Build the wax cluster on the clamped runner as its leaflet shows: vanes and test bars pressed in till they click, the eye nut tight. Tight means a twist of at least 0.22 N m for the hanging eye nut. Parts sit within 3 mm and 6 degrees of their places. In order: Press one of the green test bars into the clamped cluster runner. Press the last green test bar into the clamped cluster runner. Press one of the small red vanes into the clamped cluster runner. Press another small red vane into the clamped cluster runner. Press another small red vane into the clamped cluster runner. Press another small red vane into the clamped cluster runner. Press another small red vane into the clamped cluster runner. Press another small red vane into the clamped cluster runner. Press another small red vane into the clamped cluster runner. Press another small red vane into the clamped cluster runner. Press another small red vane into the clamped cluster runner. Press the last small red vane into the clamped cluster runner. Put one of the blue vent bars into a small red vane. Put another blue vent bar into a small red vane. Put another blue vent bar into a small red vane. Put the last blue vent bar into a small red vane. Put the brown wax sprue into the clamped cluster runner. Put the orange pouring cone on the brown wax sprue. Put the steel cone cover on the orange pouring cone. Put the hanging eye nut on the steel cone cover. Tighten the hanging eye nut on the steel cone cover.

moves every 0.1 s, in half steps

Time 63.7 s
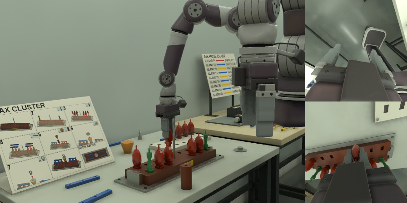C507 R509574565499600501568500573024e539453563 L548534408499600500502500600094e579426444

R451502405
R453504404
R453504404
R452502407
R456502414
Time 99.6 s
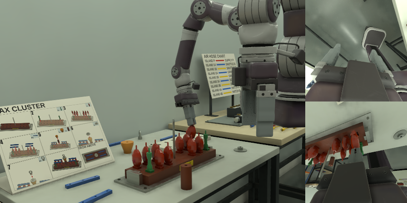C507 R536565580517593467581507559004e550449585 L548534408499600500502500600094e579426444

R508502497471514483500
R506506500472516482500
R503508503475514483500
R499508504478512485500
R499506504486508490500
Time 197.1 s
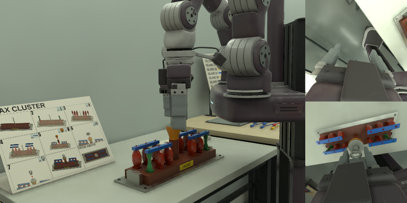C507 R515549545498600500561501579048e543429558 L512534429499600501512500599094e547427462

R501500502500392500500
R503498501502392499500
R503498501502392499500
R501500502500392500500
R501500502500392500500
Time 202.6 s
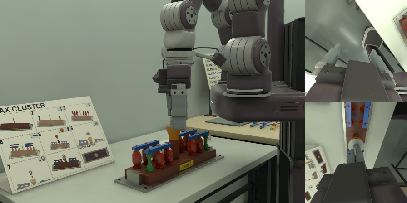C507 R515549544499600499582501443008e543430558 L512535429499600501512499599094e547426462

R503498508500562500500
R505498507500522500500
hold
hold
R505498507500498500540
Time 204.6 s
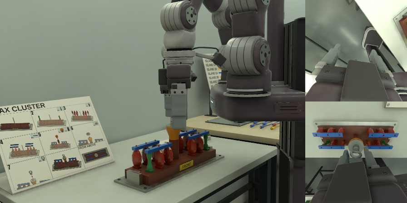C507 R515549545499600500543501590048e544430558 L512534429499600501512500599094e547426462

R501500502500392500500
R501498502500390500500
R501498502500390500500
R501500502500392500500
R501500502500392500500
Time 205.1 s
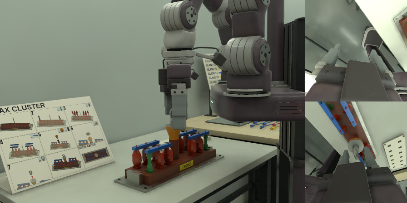C507 R515549545499600500444500583048e544430558 L512534429499600501512500599094e547426462

R503498501500392500500
R503498503502392499500
R501500504502392499500
R501500502500392500500
R501498502500392500500
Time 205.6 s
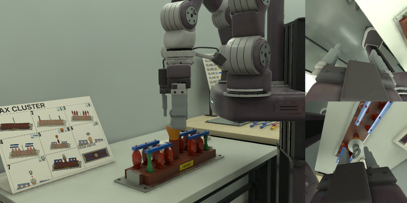C507 R515549545499600500400499493048e544430558 L512534429499600501512500599094e547426462

R501498502500392500500
R501498502500392500500
R503500501500392500500
R503500501500390500500
R501498502500390500500
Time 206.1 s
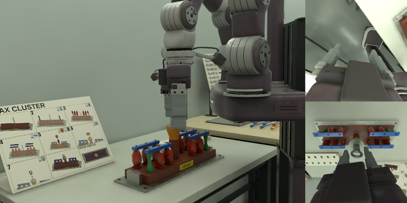C507 R515549545499600500456500410048e544430558 L512534429499600501512500599094e547426462

R501498502500392500500
R501500502498400501500
R503500501498438501500
R503498501500480500500
hold
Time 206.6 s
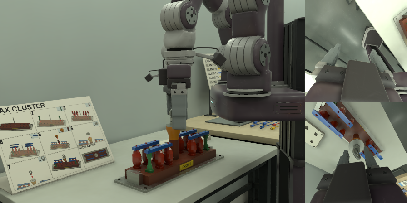C507 R515549545499600500524500403048e544430558 L512534429499600501512500599094e547426462

hold
R501500502500500500460
R501500502500500500460
R501498502500500500460
R503498503500500500487
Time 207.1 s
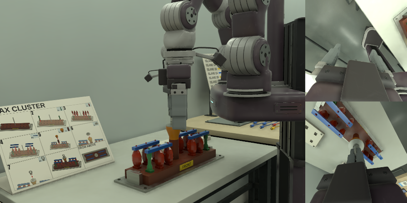C507 R515549544499600500524500403008e544430558 L512535429499600501512499599094e547426462

R504498505500508500500
R504498505500546500500
R504498505500588500500
R504498505500608500500
R503498503500610500500
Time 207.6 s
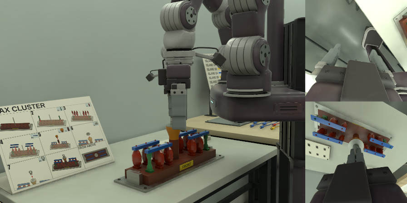C507 R515549544499600500469499405008e544430558 L512534429499600501512500599094e547426462

R503498503500610500500
R503498503500610500500
R503498503500610500500
R503498503500608500500
R501498504500608500500
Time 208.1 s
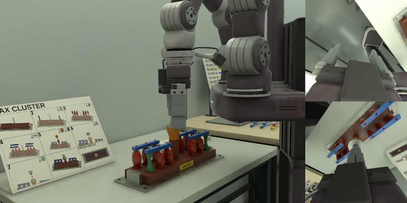C507 R515549545499600500402499479008e544430558 L512534429499600501512500599094e547426462

R501498504500608500500
R501498504500610500500
R501498504500610500500
R501498504500608500500
R501498504500608500500
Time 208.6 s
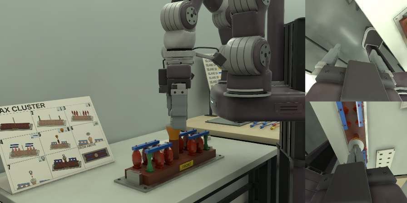C507 R515549544499600500433500574008e544430558 L512534429499600501512500599094e547426462

R501498504501608502500
R501498504501608502500
R501498504500608500500
R499498504500610500500
R499498504501610502500
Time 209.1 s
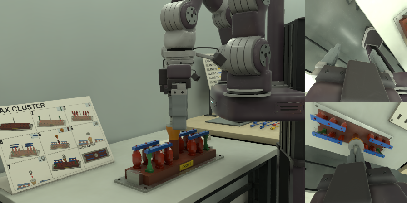C507 R515549544499600500530500595008e544430558 L512534429499600501512500599094e547426462

R499498504501608502500
R499496504501608502500
R500496506501608502500
R500496506501610502500
R500496506501608502500
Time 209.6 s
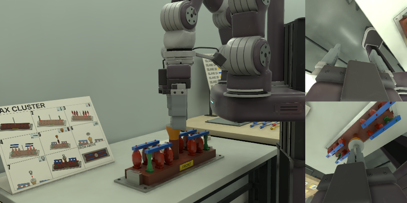C507 R515549544499600500598501522008e544430558 L512535429499600501512499599094e547426462

R502496506501608502500
R502496506501610502500
R502496506500610500500
R502496506500600500500
R502496506500562500500
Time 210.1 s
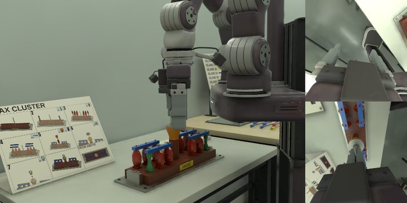C507 R515549544499600500570500428008e544430558 L512534429499600501512500599094e547426462

hold
hold
hold
R502496506501500502540
hold
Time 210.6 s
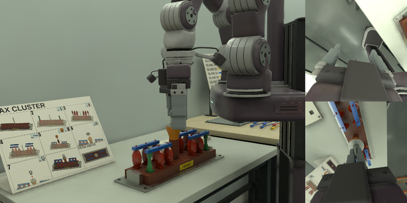C507 R515549545499600500562501422025e544430558 L512534429499600501512500599094e547426462

hold
hold
R500500500500476500500
R500500500500434500500
R503498501500406500500
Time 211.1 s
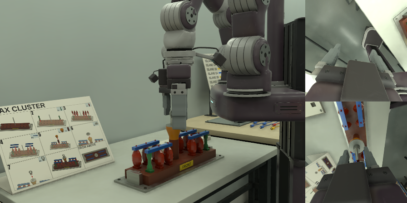C507 R515549545498600500579501439048e545430558 L512534429499600501512500599094e547426462

R503498501500398500500
R501498502500398500500
R501500502502398499500
R501500502502398499500
R501498502500398500500
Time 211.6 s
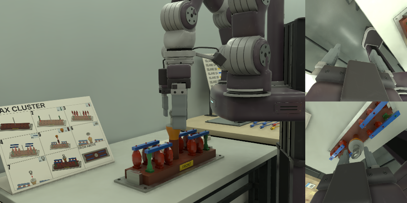C507 R515549545499600500595501532048e545430558 L512534429499600501512500599094e547426462

R503498501499398498500
R503500501500398500500
R501500502500398500500
R501498502500398500500
R501498502500398500500
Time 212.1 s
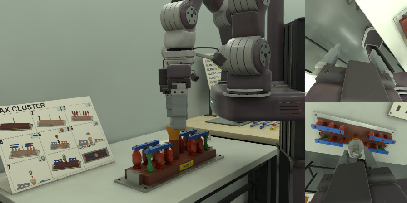C507 R515549545499600500526501596048e545430558 L512534429499600501512500599094e547426462

R501498502502398499500
R503500501502398499500
R503500501500398500500
R501498504500422500500
R501498504500464500500
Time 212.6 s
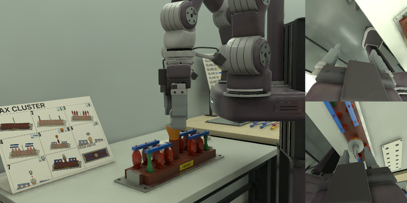C507 R515549545499600500440499580048e545430558 L512534429499600501512500599094e547426462

hold
R501500502500500500500
hold
hold
R503498501500500500460
R503498501500500500460
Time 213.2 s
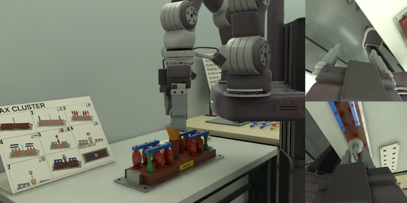C507 R515549545499600500437499578021e545430558 L512534429499600501512500599094e547426462

R501500502500500500464
R501500502
hold
hold
R499500503500524500500
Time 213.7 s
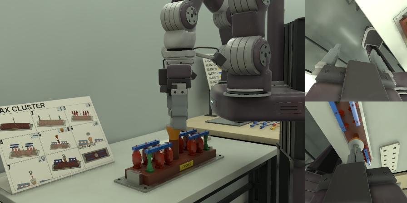C507 R515549545499600500439500579008e545430558 L512534429499600501512500599094e547426462

R499500503500568500500
R499500503500596500500
R499500503500604500500
R499500504500606500500
R499500504500606500500
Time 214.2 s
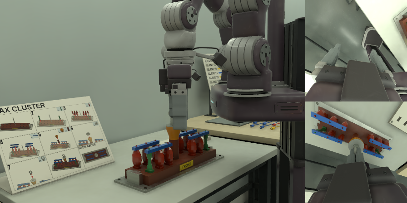C507 R515549544499600500525500597008e545430558 L512534429499600501512499599094e547426462

R499500504501606502500
R499498504501606502500
R500498506501606502500
R500498506501606502500
R500498506501606502500
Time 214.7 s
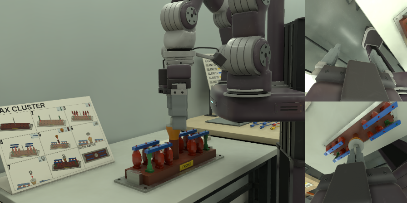C507 R515549544499600500595501531008e545430558 L512534429499600501512499599094e547426462

R500498506501606502500
R500498506501606502500
R501498508500608500500
R503498508500596500500
R503498508501576502500
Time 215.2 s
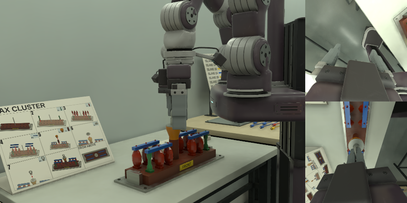C507 R515549544499600500582501442008e545430558 L512535429499600501512499599094e547426462

R503498508500552500500
R503498508500526500500
hold
hold
R505498507500506500538
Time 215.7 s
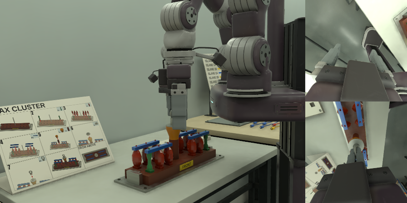C507 R515549544499600500572501431009e545430558 L512534429499600501512499599094e547426462

hold
hold
hold
R500496500
R500472506
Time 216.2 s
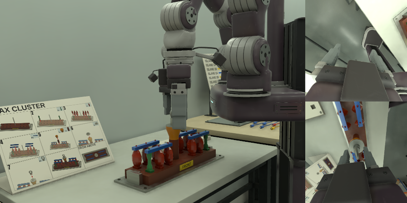C507 R515548545499600500571500429046e545430559 L512534429499600501512500599094e547426462

R503448516
R505438532
R507438550
R509442567
R510450575e548474534 Le500502500
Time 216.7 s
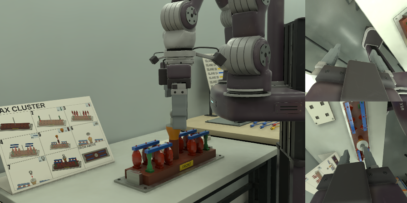C507 R517532557498600499571500429046e559423568 L512534429499600501512499599094e547426462

R508458571e538478524
R506466559
R504480535
hold
hold
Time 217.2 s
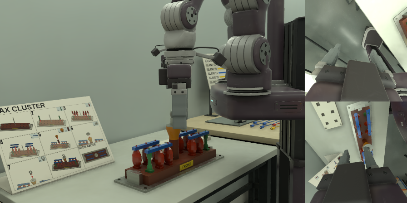C507 R518526567499600500571501429046e566419572 L512534429499600501512500599094e547426462

R501500502
hold
hold
hold
hold
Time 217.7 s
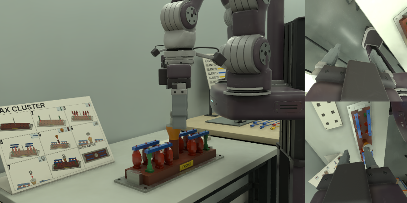C507 R518526567499600500571501429046e566420572 L512534429499600501512500599094e547426462

hold
hold
hold
hold
hold
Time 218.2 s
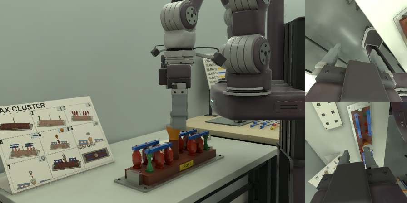C507 R518526567499600500571501429046e566420572 L512534429499600501512500599094e547426462

done
